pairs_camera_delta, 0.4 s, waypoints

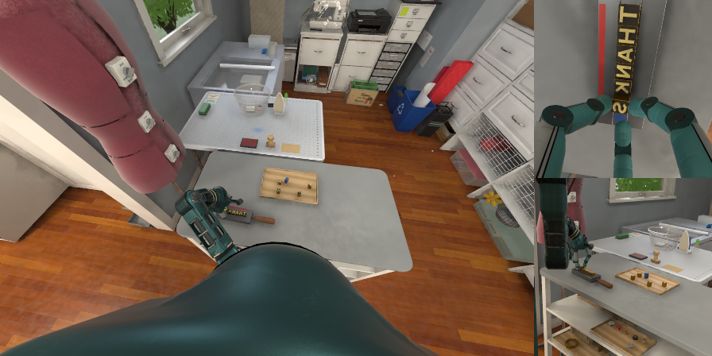R -190 136 770, 1 47 88, -60 71 -38, 20, tips 0 -22 155, 13 7 154, -16 9 153. Base. Camera 1499, 0 -58 -82

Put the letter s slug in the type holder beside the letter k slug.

position x=+0 y=+3 z=+4 grip=-3 thumb thumb_x=+0 thumb_y=+2 thumb_z=+0 index index_x=-1 index_y=-3 index_z=-1 middle middle_x=+0 middle_y=+0 middle_z=+0 | base forward=+0 left=+0 turn_left=+0.0
